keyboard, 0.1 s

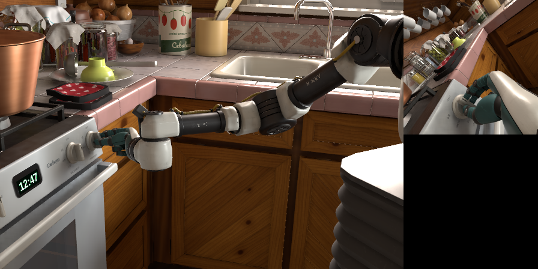R -253 431 1220, -94 20 27, 28 0 96, 8, tips 15 36 125, 24 60 125, 7 60 125, -10 40 66, -22 39 60. Camera 1303, 1 32 95, 100 -3 0

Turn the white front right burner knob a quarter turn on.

> a2 f1 w1 x8 thumb 0 7 -3 index 0 -4 -1 middle -1 -3 -2 ring 0 0 -2 little 1 0 -2
